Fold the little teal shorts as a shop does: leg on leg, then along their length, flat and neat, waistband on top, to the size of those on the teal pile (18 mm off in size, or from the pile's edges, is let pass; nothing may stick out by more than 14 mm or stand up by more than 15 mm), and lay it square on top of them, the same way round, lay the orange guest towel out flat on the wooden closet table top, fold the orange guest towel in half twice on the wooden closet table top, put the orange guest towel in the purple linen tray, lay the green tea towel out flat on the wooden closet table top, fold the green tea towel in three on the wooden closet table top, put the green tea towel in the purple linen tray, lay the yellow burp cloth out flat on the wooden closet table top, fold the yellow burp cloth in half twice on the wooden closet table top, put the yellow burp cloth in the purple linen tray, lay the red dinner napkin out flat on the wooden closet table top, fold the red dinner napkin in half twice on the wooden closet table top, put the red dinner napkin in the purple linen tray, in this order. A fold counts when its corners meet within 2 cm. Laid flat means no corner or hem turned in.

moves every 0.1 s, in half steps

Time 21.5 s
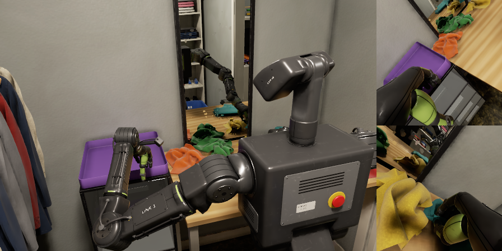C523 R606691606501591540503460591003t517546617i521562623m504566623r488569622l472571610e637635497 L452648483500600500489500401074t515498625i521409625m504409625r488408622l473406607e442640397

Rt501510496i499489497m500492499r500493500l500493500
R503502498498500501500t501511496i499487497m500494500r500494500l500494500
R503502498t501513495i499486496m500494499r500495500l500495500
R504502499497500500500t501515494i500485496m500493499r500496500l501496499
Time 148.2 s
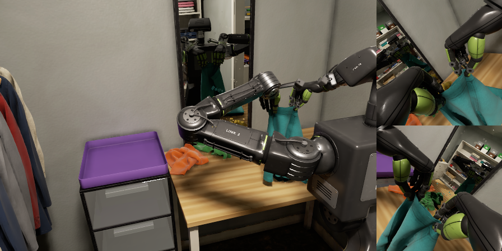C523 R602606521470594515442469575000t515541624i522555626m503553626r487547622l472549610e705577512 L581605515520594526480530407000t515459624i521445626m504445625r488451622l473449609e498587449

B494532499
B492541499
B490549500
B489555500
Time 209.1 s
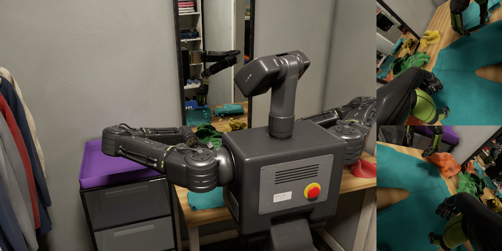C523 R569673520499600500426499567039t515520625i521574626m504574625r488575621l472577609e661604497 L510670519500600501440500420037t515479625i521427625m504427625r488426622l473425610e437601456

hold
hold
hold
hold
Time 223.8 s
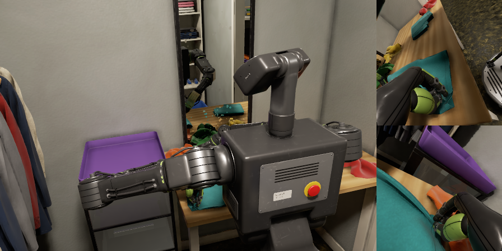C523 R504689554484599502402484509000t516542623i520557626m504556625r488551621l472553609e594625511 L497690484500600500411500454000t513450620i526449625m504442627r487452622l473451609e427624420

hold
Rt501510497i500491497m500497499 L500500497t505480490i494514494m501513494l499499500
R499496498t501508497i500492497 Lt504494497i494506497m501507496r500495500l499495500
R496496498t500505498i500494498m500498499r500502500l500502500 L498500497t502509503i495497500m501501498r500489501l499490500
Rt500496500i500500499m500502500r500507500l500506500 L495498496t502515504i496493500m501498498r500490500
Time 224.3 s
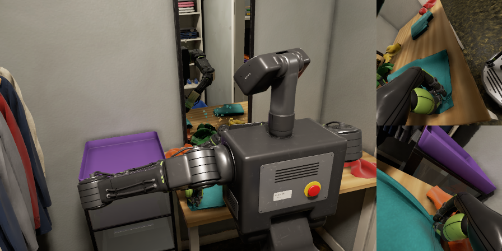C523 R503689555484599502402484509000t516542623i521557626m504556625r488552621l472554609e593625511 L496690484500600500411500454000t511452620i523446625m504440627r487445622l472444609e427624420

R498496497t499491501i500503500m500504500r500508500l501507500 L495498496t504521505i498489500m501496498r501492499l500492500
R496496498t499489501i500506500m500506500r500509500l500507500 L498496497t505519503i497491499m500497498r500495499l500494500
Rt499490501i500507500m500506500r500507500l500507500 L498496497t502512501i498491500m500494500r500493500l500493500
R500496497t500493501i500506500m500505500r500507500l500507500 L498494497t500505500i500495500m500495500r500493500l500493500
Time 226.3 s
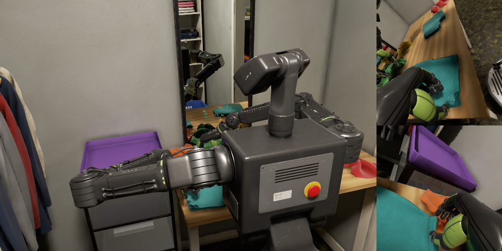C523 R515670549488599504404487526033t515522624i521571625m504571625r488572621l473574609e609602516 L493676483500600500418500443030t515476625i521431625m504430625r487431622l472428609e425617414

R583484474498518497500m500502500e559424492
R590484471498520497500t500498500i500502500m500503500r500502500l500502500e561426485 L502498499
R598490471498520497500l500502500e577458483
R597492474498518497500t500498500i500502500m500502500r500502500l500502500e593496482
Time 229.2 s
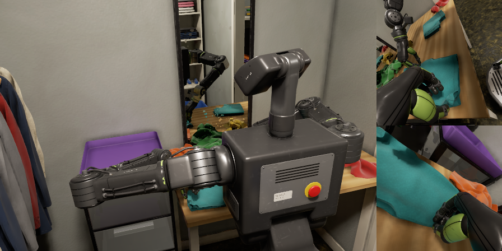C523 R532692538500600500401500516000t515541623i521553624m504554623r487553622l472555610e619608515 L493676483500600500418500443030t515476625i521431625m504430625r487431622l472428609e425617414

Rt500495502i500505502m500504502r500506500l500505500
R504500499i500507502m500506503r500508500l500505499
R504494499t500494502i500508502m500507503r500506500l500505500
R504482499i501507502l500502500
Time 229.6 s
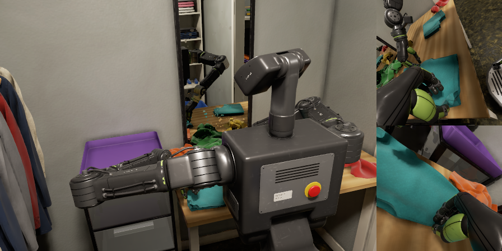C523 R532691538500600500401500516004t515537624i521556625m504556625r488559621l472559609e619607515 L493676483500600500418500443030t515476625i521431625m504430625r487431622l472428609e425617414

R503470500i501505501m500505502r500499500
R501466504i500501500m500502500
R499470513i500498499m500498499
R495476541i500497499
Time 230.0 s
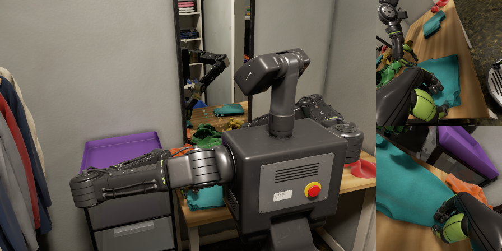C523 R532685540500600500401500516009t515536624i521560626m504560626r488558621l472560609e620605515 L493676483500600500418500443030t515476625i521431625m504430625r487431622l472428609e425617414

R491480566e477522502
R491486566e470524502
R493490552m500499500e471522501
R497496527e483514500
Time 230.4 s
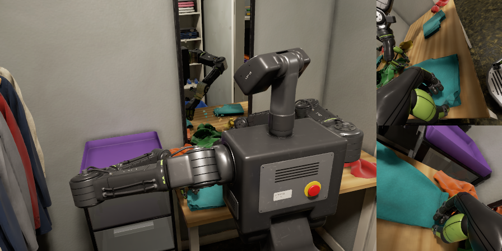C523 R530683553500600500401500516006t515536624i521558625m504558625r488558621l472560609e615610515 L493676483500600500418500443030t515476625i521431625m504430625r487431622l472428609e425616414

R501496509
hold
hold
R502508499
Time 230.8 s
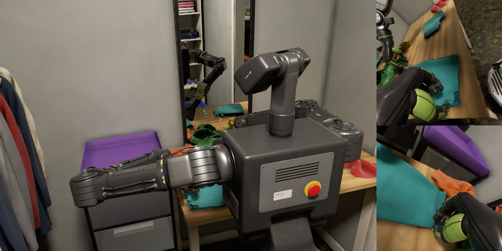C523 R530682554500600500401500516006t515536624i521558625m504557625r488558621l472560609e615610515 L493676483500600500418500443030t515476625i521431625m504430625r487431622l472428609e425616414

R501518502
R501524502
R501528502
R503530500
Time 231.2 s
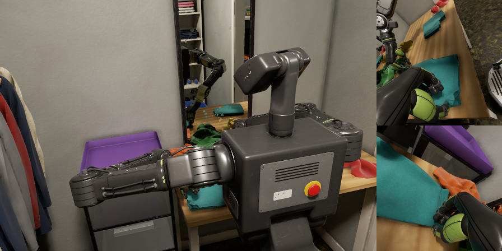C523 R529688555500600500401500516006t515536624i521558625m504557625r488558621l472560609e613614515 L493676483500600500418500443030t515476625i521431625m504430625r487431622l472428609e425616414

R503526500
R503520500
R503516500
R504514499m500502501
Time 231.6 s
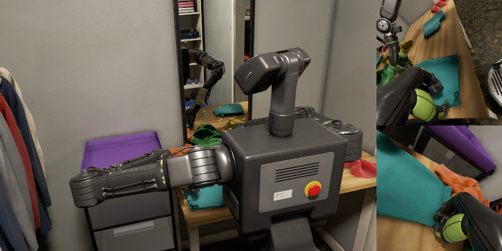C523 R529691555499600500401499516005t515536624i521556625m504555624r488558621l472560609e612617515 L493676483500600500418500443030t515476625i521431625m504430625r487431622l472428609e425616414

hold
Ri499502501m500504502
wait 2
Ri500503502m499505503
R507508500
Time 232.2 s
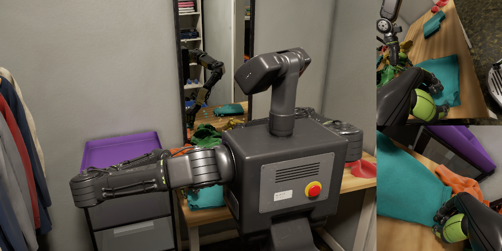C523 R529691555499600500401499516005t515536624i520556625m504555624r488558621l472560609e612617515 L493676483500600500418500443030t515476625i521431625m504430625r487431622l472428609e425616414

R509502499m499506503
R508486494i500504501
R507470490e511470505
R505466484e511464505
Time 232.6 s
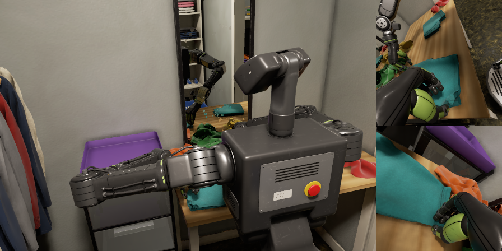C523 R530689554500600500401500516009t515536624i521559626m503560627r488558621l472560609e614614515 L493677483500600500418500443030t515476625i521431625m504430625r487431622l472428609e425617414

R506472474500504500500i500499499m501498499
R509482451500506500500i500498499m501497499
R514490431500508500500
R519494417500510500500m500498499
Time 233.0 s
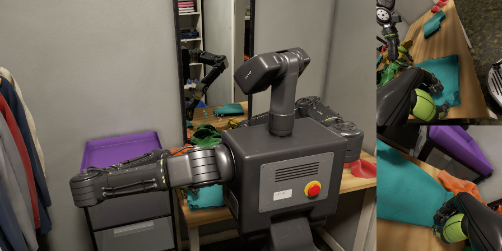C523 R532685545500600500402500520007t515536624i521558626m504558626r488558621l472560609e619605515 L493676483500600500418500443030t515476625i521431625m504430625r487431622l472428609e425616414

R518496410500510500500e519448496
R516496414498510501500e516466495
R513498423497508500500
R508498450498508501500
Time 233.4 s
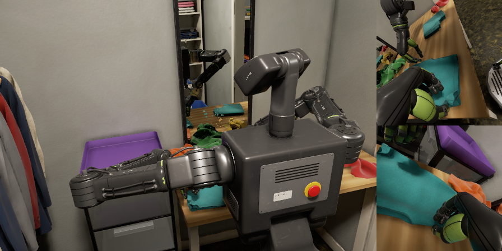C523 R535684527500600500404500527006t515536624i521558625m504557625r488558621l472560609e623597514 L493676483500600500418500443030t515476625i521431625m504430625r487431622l472428609e425617414

R506506471500506500500
R504510485
R503516490
R502524493
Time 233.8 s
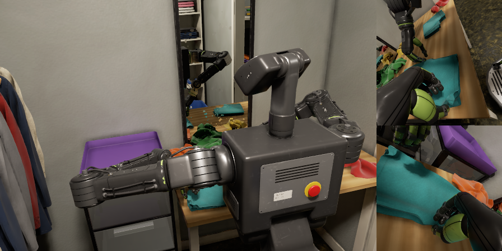C523 R535687523500600500404500529006t515536624i521558625m504557625r488558621l472560609e625601514 L493676483500600500418500443030t515476625i521431625m504430625r487431622l472428609e425617414

R504526495
R502524496
R503520498
R503514498
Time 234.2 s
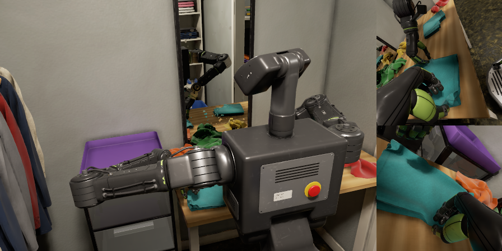C523 R535691523499600501404499529005t515536624i520556625m504556624r488558621l472560609e625605514 L493676483500600500418500443030t515476625i521431625m504430625r487431622l472428609e425617414

R505512496
Ri501502501m500502501
Rm500503502
Ri501503501
hold
R505508496i501504501m499504502
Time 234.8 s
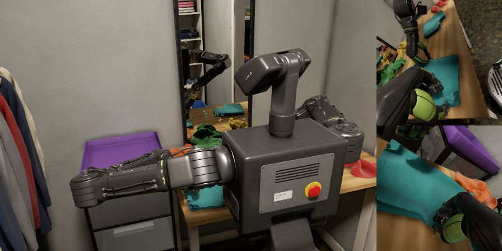C523 R535691523499600501404499529004t515536624i521555625m504555624r488558621l472560609e625606514 L493676483500600500418500443030t515476625i521431625m504430625r487431622l472428609e425617414

R505500496
R505482494i501504502m499505502e498476501 Le501500502
R506462491499502498500t500496500i500508502m500509502r500504500l500504500
R506448488500508500500m500506500
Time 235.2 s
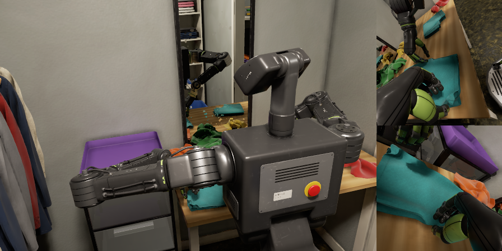C523 R536686522500600500405500531013t515534624i522562627m504563627r488560621l472562609e625602514 L493677483500600500418500443030t515476625i521431625m504430625r487431622l472428609e425617414

R510448480500516500500t500495500i499504499r500505500l500505500
R520452463500524500500t500490500i500507499m500507499r500510500l500509500
R526458451500530500500t500495500i500503499m500502499r500505500l500505500
R527468453500526500500t500489500i500509500m500509500r500511500l500510500
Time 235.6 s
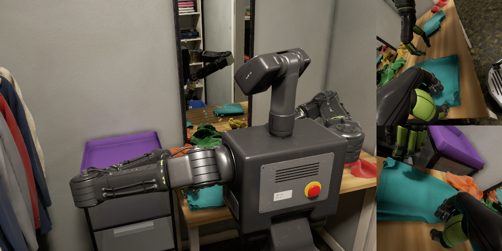C523 R540677514500600500412500547026t515526624i521568626m504568625r488568621l472570609e632601513 L493676483500600500418500443030t515476625i521431625m504430625r487431622l472428609e425617414

R523478461500520500500
R515488477r500506500e506494498
hold
R502498499500500500500
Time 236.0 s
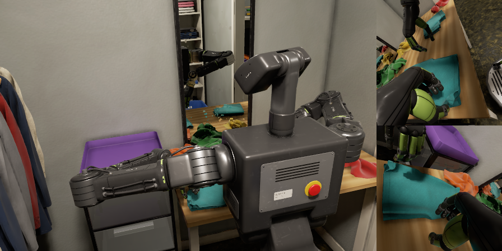C523 R542675510500600501415499553040t515519624i521574626m503574626r487575621l472576609e634601512 L493676483500600500418500443030t515476625i521431625m504430625r487431622l472428609e425616414

R502500499
B499501500
B493507500
B483517500
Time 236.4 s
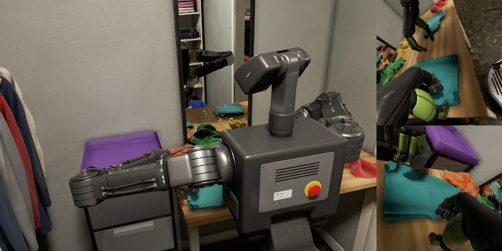C523 R541675509499600500415500553040t515519624i521574626m503574626r487575621l472576609e633601511 L492677482500600499418500443030t515476625i521431625m504430625r487431622l472428609e424616412

B472527500
B465534500
B464535500
B470529500
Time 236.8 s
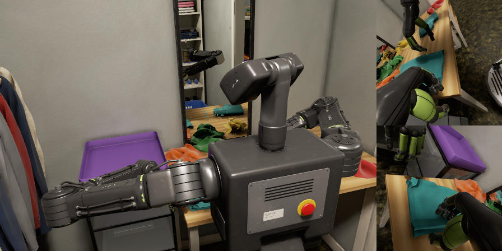C523 R530674489500600501415499553040t515519624i521574626m503574626r487575621l472576609e624601495 L480676463501600500418501443030t515476625i521431625m504430625r487430622l472428609e414616396

B481519500
hold
hold
hold
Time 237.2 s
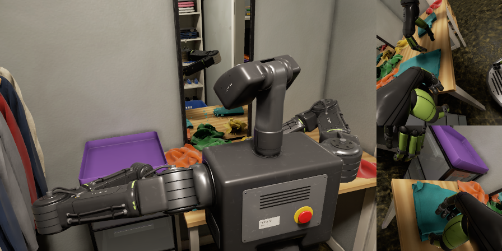C523 R528675488500600500415500553040t515519624i521574626m503574626r487575621l472576609e621601489 L479676461500600500418500443030t515476625i521431625m504430625r487430622l472428609e411617392

hold
hold
hold
hold
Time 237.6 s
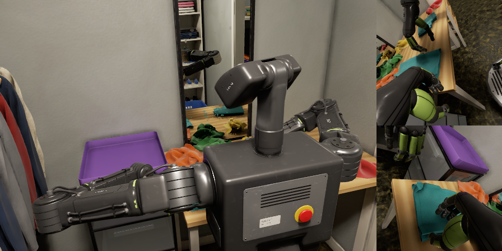C523 R528675487500600500415500553040t515519624i521574626m503574626r487575621l472576609e620601489 L478676460500600500418500443030t515476625i521431625m504430625r487430622l472428609e411616391

hold
hold
hold
R502500499500502500500t500502500i500498500m501498500r500498500l500499500 L517500517500496500500t500497499r500501500l500501500e502524523
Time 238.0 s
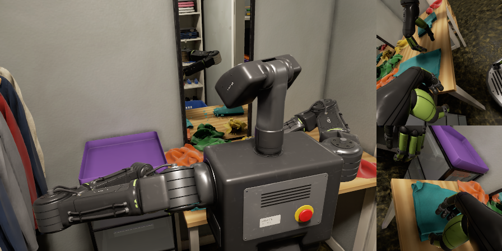C523 R528675487500600500415500553040t515519624i521574626m504574626r487575621l472576609e620601489 L479676461500600500418500443030t515476625i521431625m504430625r487431622l472428609e411616391

R502502499500504500500t501507499i500495499m501497499r500494500l500495500 L534502540500490500500t500492498i500503499m500502499r500504500l500504500
R502506503500508500500t500502500i500498500r500495500 L554504564500482500500t500495499i500502500m500501500
R503506508500510500500t500505499i500497499m500498499r500494500l500494500 L565504582501478502500t501487497i500506499m500504499r500504500l500505500
R504514505500510500500t500502500i500496500m500496500 L568510579501476502500t500500501i500503501m500504501r500503500
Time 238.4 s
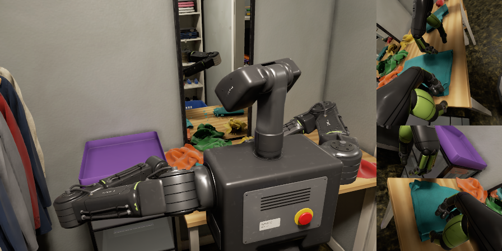C523 R528677488500600500419500558032t515524624i521570625m504571625r488568621l472570609e620603489 L490678476500600500426500433017t516466622i521435625m504433625r487435622l472433610e415627407

R505514504500510500500t500509500i500495500m500490500r500495500l500495500 L562510571500476500500t499501501i500503500m500504500r500505500l500505500
R503514500500510500500r500495500l500495500 L554512560502476499500t499503502i500503501m500504501
R502516499500510500500t500507500i500491500m500492500l500495500 L544512550503476500500t499499501i500505500m500505500r500505500l500505500
R502516499500510500500t500502500i500495500r500495500l500494500 L532514536501476502500t500497500m500505500
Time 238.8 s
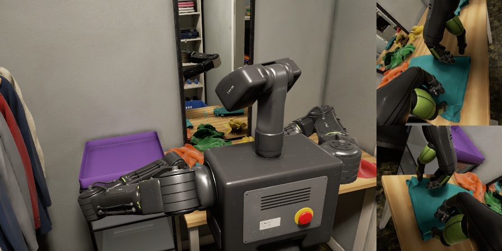C523 R528681489500600500423500564014t515532624i521562626m504561625r488563621l472564609e619607490 L500681488500600500439500420014t515468624i521439626m504439626r487440622l472438610e424636422

R503518500500510500500t500502500i500495500m500496500r500495500l500495500 L521514525501478502500t500497500m500502500
R503522500t500502500i500496500 L511518512503486500500t501491497i500505498m500503499
R504526499t500503500 L504522502502494499500t500498500i500502500m500502500
R503528498t500501500i500499500 L500526497500498500500t501493498i500504499m500503499
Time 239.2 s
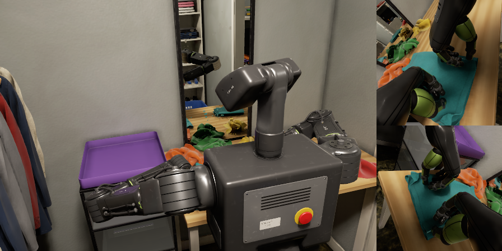C523 R529686489500600500426500567008t515534624i521558625m504558625r488558621l472560609e618611490 L502686491500600500447500415005t515462623i521443625m504442625r487442622l472440610e427640425

R502530496t500505499i500497499m500498500e494518499 L499528498t501487495i500506498m500504498
R502528496t500502500i500499500m499500500e494516499 L499528498t500499500i500501500m500501500
R503524498t500504499i500497499m500499500r500494500l500494500e499516498 L500522497t500497499i500502500m500501500
R503516498t501508497i499495498m500498499e502512499 L500514497t500505502i500498501m500498501r500505500l500505500
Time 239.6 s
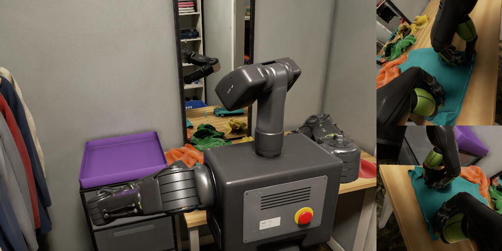C523 R529691489500600500425500567003t515538623i521555625m504556625r487555622l472557610e617615489 L502691491500600500447500415000t516457622i521445624m504444624r487442622l472440610e428642424

R503508498t501510497i499494498m500497499r500495500l500495500 L500506497t499506502i500498501r500501500l500501500
Rt501507498m500499500 L496504495i500497501m500498501r500499500
L492504493t500505502i500496501
Rt500501500i500498500r500499500l500499500 L490504490m500498501l500499500
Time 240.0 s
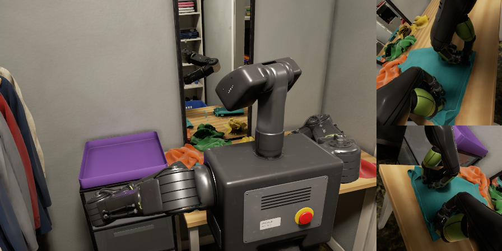C523 R529692489500600500425500567000t515543622i520553624m504555624r488552621l472554610e617616489 L501691490500600501447501415003t515461624i521443625m504443625r487442622l472441610e428642423

Rt500499500i500499500 L486504488t500505502i500497501m500498501
Rt500498501i500500501r500499500 L484504485
R505506496t500497501l500499500 L481504481t499505501
Rt500497501i501501500 L480506480i499502499m500501500
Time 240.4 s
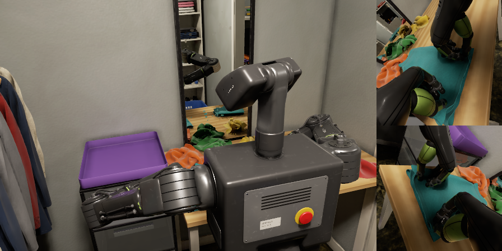C523 R529692489499600500425499567000t515541623i520553625m504555624r488551621l472553610e617616489 L499691488501600501447501415009t515464625i521438627m504441626r487442622l472440610e426641420

Rt500497501m500500501r500499500 L480506480i499504499
Rl500499500 L482506479m500502500
Rt500497501i500501501 L482506479i500505499
L483506480m500503499
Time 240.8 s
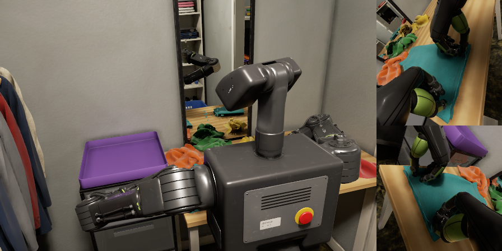C523 R529691489499600500425499567000t516540623i521553625m504555625r488550621l472552610e618616489 L496691484501600501447501415008t515464625i521442626m504440626r487442622l472440610e423640416

L487506482m500504499
R506506498500502500500t500497501 L490506483498498501500
R506502498500504500500 L493502483500494500500m500504498
R505494496503506500500 L494494485502490499500m500505498
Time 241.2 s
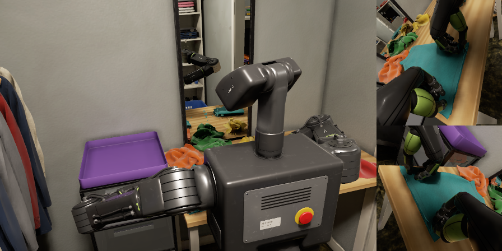C523 R529691489499600501426499568000t515539623i521553625m504555625r488550621l472552610e618616489 L495691481501600502449502414007t515465625i521443625m504443625r487442622l472440610e421639413

R505484496504506502500 L496482488503488498500
R504472495502506503500r500499500 L499472491504486499500m500501500
R504464495504508505500 L501466492504486499500t500501500i500499500m500498501
R502466493505508504500 L502466493504486499500t500498499
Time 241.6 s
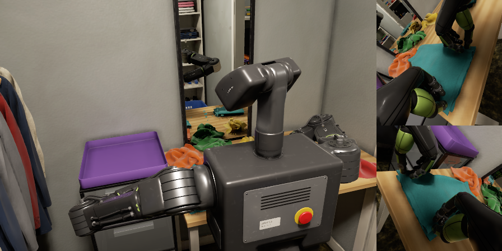C523 R529686488496600503430495572002t515537624i521554625m504555625r488549621l472552610e619615489 L494685480502600505458505409008t515467625i521444625m504444625r487442622l472440610e420639411

R502470493505508504500t500494500i500508500m500507500r500510500l499511500 L505472496505486496500t500503499i500493500m500493500r500495500l500494500
R502476493505510504500t500493500i500510500m500509500l500514500e497494502 L508478497506482498500i500493500m500493500r500494500l500493500
R504482492505516504500t500495500i500507500m500506500r500510500l500508500e492500503 L512484496506476498500t500504500m500494500
R505486486505518504500t500490500i500511500m500510500r500510500l501512500 L519486499506472498500t500509500i500491500m500490500r500491500l500491500
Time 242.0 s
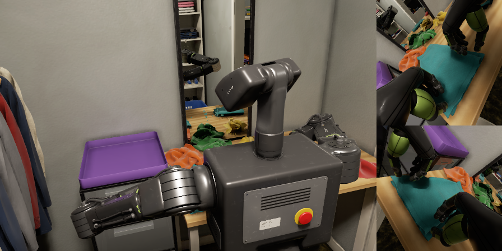C523 R530681487494600508438490578017t515531624i521563625m504563625r487560621l472563610e619615489 L496681480503600509473510404018t515470624i521437625m504436625r487436622l472434610e422641411

R504488485506518505500t500494500i500505500m500505500r500509500l501507500 L523488501507472500500t501506500i500494500m500494500r500494500l500495500
R504494485505514504500t500490500i500510500m500510500r500510500l500512499 L520492500507478500500t500510500i500490500m500491500r500491500l500491500
R503496490504512502500r500510500 L516494498504484499500r500494500
R501498494501506502500 L509496499t500505500
